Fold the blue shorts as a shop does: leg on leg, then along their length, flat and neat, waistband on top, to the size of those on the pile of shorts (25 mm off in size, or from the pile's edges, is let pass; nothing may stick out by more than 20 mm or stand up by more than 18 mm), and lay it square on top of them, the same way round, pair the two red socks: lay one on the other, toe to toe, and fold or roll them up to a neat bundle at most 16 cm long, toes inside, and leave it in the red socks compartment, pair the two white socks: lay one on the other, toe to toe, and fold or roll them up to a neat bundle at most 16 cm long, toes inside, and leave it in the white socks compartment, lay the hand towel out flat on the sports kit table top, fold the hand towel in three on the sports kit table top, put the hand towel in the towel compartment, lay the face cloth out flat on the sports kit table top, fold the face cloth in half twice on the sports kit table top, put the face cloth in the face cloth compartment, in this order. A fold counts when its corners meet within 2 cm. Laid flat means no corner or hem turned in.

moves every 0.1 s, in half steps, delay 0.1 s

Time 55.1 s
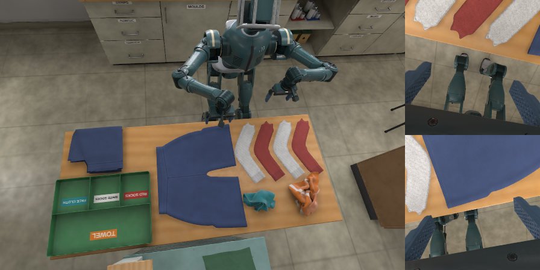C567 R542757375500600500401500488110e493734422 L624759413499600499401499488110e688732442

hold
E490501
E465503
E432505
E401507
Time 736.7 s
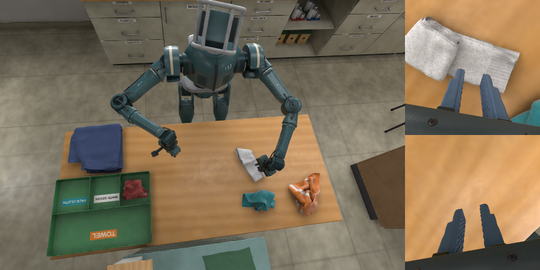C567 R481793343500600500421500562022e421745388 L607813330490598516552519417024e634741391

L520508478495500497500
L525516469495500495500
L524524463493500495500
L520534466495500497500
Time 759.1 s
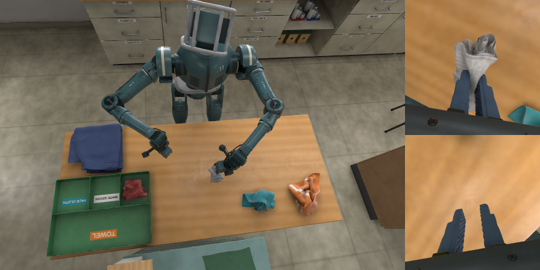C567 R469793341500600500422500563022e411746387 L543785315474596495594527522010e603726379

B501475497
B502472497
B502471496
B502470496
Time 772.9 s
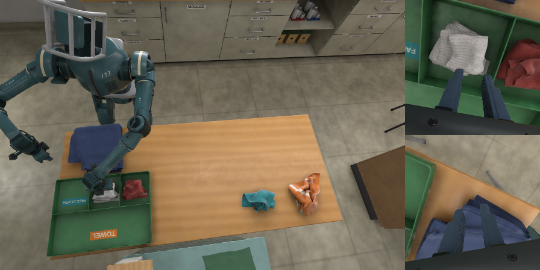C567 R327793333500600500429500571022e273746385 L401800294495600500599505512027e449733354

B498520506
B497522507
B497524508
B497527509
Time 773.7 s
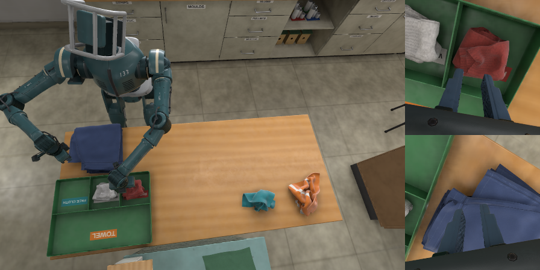C567 R352793333500600500426500567022e296746382 L428800298495600500598505517027e473733359

B495536512
B495537512
B495537512
B495538512
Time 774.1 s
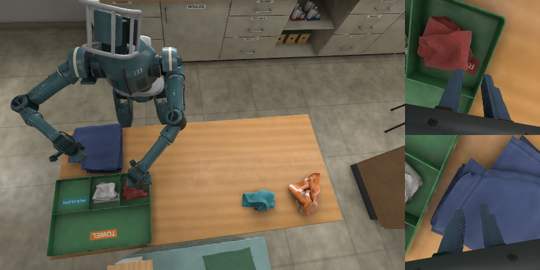C567 R371793334500600500424500565022e313746381 L448800301495600500598505520027e491733364

B495539512
B495541513
B495541513
B495541513
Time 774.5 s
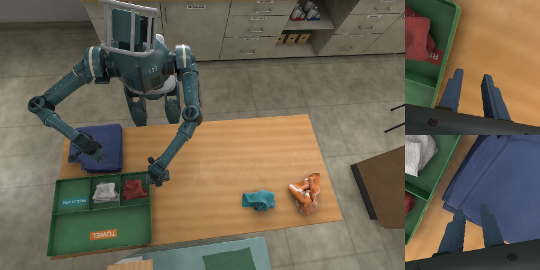C567 R392793335500600500422500562022e332746381 L470800305495600500597505524027e510733370

B495540513
B495540513
B495540513
B495540513
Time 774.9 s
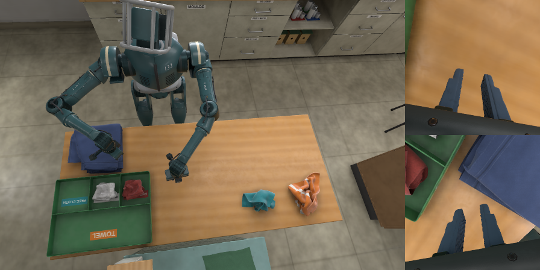C567 R413793338500600500419500559022e352746381 L493800311495600500596505527027e530733377

B495539513
B495538512
B495537511
B495536511
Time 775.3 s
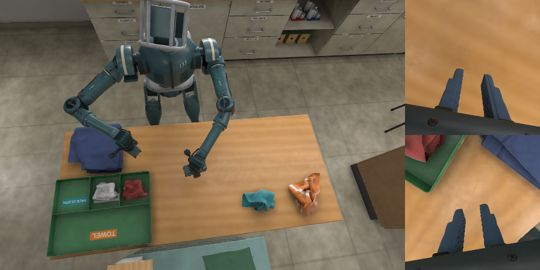C567 R432793340500600500417500556022e371746381 L512800316495600499595505531027e550733384

B496535511
B496533511
B496531510
B496530510
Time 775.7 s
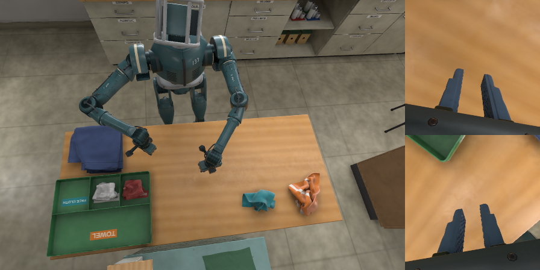C567 R452793344500600500415500553022e388746383 L533800323495600499594505534027e566733391

B497528509
B497526508
B497523507
B497520507
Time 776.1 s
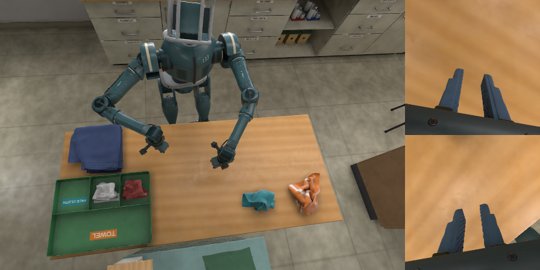C567 R467793347500600500414500551022e401746384 L549800329495600499593505536027e580733398

B498518506
B498516505
B499513504
B499510503
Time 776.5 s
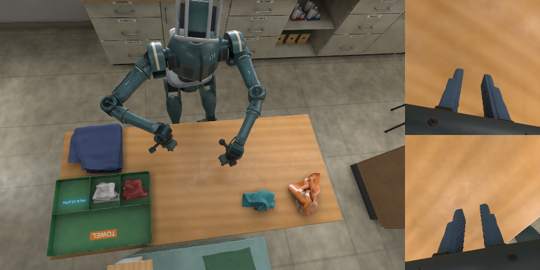C567 R477793350500600500413500549022e410746385 L559800332495600499592505538027e588733402

B499508503
B499506502
hold
B501501500
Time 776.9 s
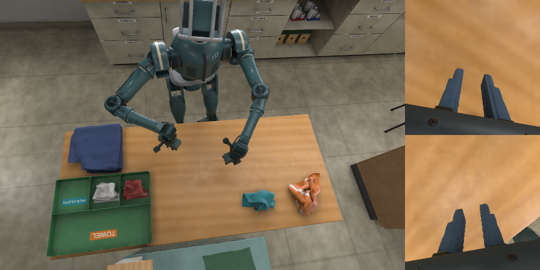C567 R481793351500600500413500549022e414746386 L563800334495600499592505539027e592733404

B502503502
B503507504
B504511506
B505514507
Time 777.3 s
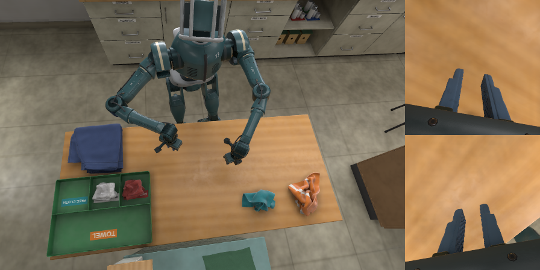C567 R483793350500600500412500548022e416746385 L565800334495600499592505539027e594733404

B507517508
B508520509
B509523511
B510526513
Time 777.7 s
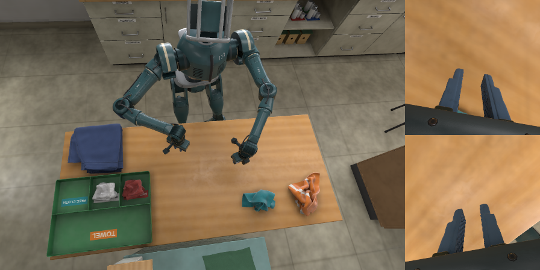C567 R493793349500600500411500546022e426746382 L576800335495600499591505542027e603733406

B511528514
B512530515
B513532517
B514534518
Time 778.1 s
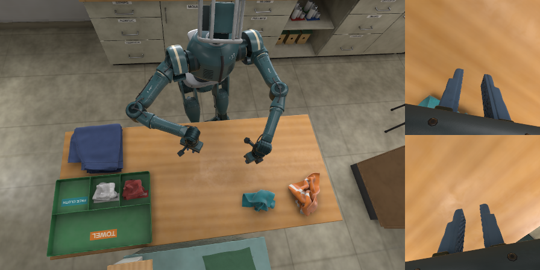C567 R511793347500600500409500542022e442746378 L594800336495600499589505545027e619733408

B514536518
B515537518
B515539519
B516540520
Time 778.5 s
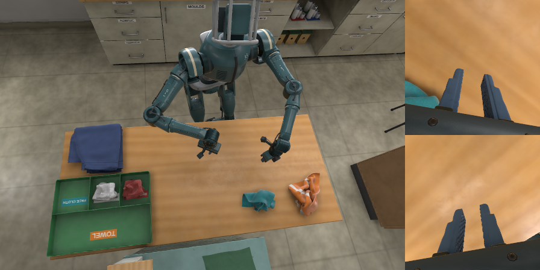C567 R534793346500600500407500537022e464746373 L618800339495600498587505550027e638733412

B516540521
B516540520
B516541520
B515540520
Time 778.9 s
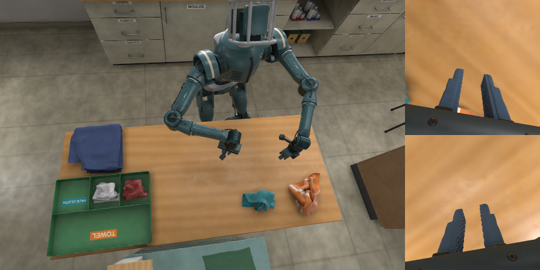C567 R560793346500600500405500532022e489746368 L644800344496600498583505555027e660733419

B515540521
B515539520
B516538519
B515537518
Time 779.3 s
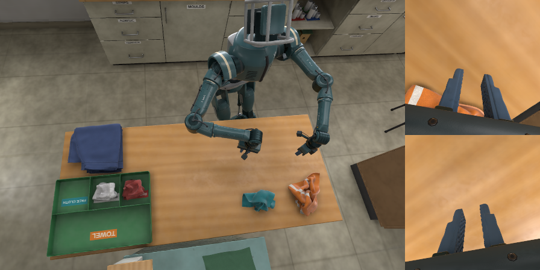C567 R586793348500600500403500526022e513746365 L670800351496600498580505560027e681733426

B514536518
B513534517
B513532516
B512530515
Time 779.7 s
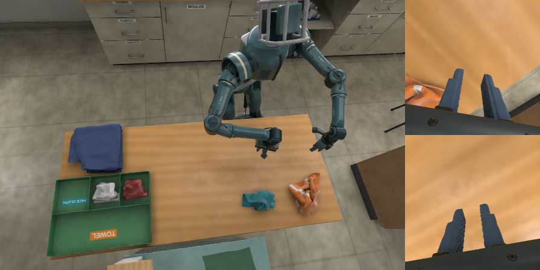C567 R609793350500600500402500521022e535746364 L693800358496600498577505564027e700733434

B511527514
B510524513
B509522511
B508519509
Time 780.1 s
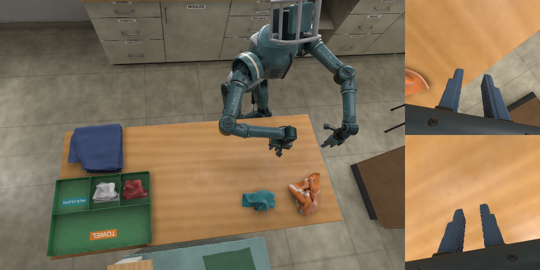C567 R627793353500600500401500517022e553746364 L710800365496600497574505567027e714733440

B506516508
B505513507
B504510505
B503506503
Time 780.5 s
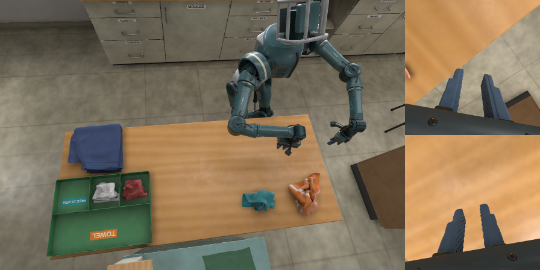C567 R637793355500600500401500515022e563746364 L720800368496600497572505569027e723733445

hold
hold
hold
hold
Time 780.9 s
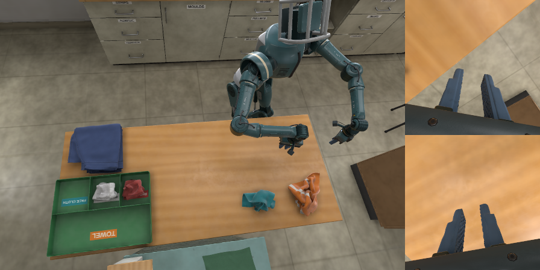C567 R640793356500600500401500514022e565746364 L723800370496600497572505569027e725733445

hold
R517500495498494499518 L503498503500508500504
R536502490494488498500 L505496508501516498500
R556502486491484497500 L510494514501524498500
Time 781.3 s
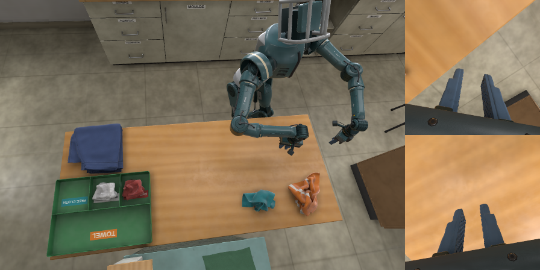C567 R641793355500600500401500512026e566746364 L723800370496600497573505568027e725733446

R565504485489482494500 L510494521501530498500
R566504483489478494500 L511492523501532498500
R566506482489478494500 L512490526501532498500
R564510481488478493500 L511490528501532498500
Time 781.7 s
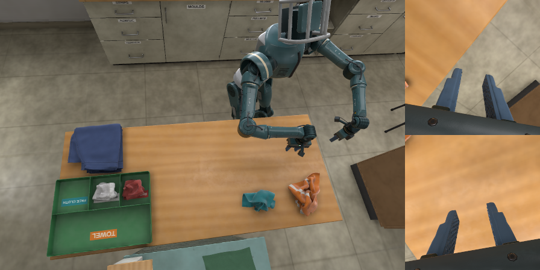C567 R654794352504600493400504498040e577747362 L725799374497600499586503552031e729732449

R564514481487478495500 L511490529501532496500
R563514480489478496500 L508492531501532496500
R561512478489480494500 L505494532503532499500
R561514478488480493500 L505494532503532499500
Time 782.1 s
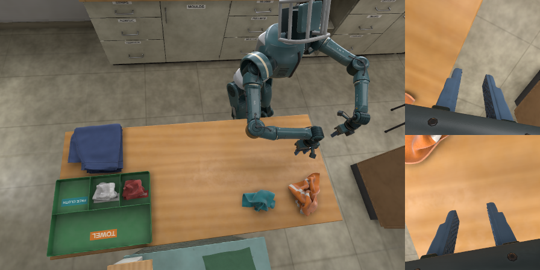C567 R667797348509599486402506482040e587748362 L727796379500600499595501530031e734729454

R563516478488478493500 L506492530501532498500
R561518478487478495500 L507494532501532498500
R558518476484480496500 L508496537500532500500
R556524476482480496500 L506496541500532500500
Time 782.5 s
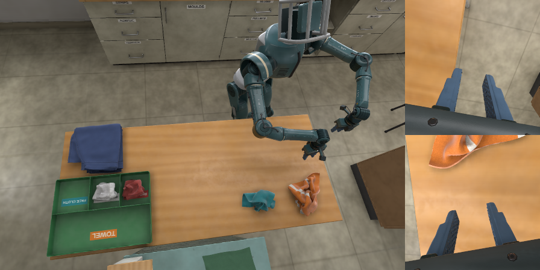C567 R680800343515597479406508466040e597749363 L728795386501600500600499507031e739728460

R555530477482480496500 L506492543500532500500
R553536477482480496500 L505492544502534501500
R551534478482480496500 L505492544502532501500
R547534477484482498500 L506494543500528500500
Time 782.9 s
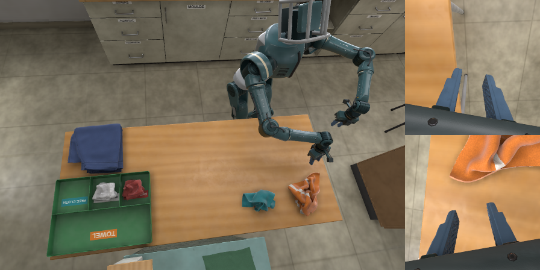C567 R692806338521593470412505452040e606751365 L730794395501600500598499483031e744726468

R542530477486484497500 L505494538500524500500
R532526482490488498500 L503498533502520501500
R523524485492490497500 L501500526502516501500
R514514492494494498500 L502500513500510500500
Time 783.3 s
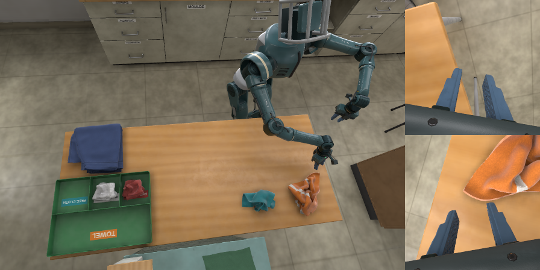C567 R700813333526590464419501442040e613754368 L731793403501600500593499465031e748725475

L501500504
hold
hold
hold
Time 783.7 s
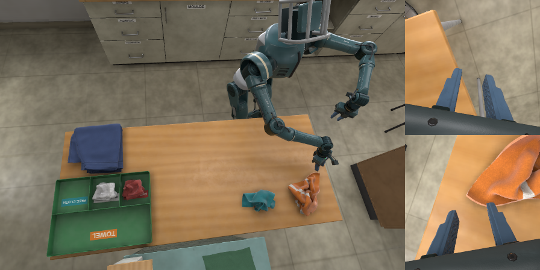C567 R702815332528588463420500440040e614755369 L731793405501600500592499460031e749725477

hold
R498500499
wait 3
R506504496
R512510490
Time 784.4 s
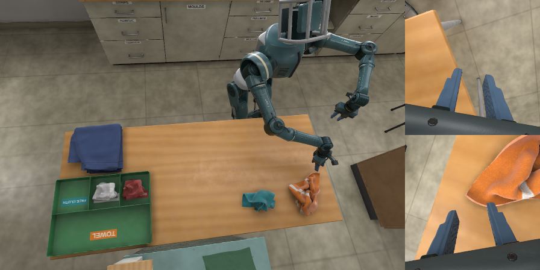C567 R702815332528588463420500440040e614755369 L731793405501600500592499461031e748725477

R516516485
R518520481
R515520482
R512522485
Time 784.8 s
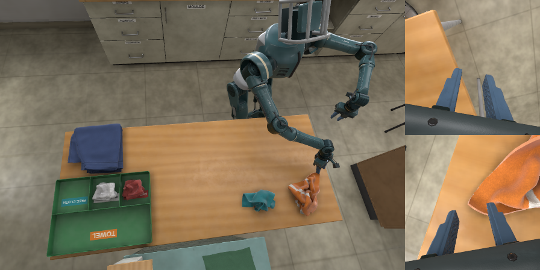C567 R705818329528588463420500440040e619756371 L731793405501600500592499460031e748725477

R509524486
R509526488
R507528492
R505528493
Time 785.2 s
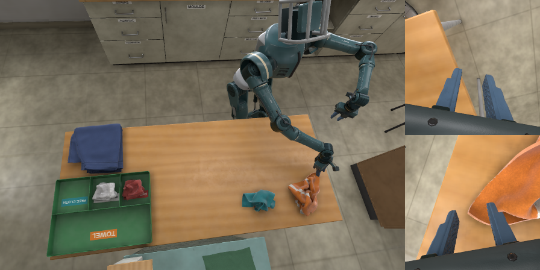C567 R707823326528588463420500440040e624757375 L731793405501600500592499460031e748725477

R504522495
R503516499
R500510500
R500504500
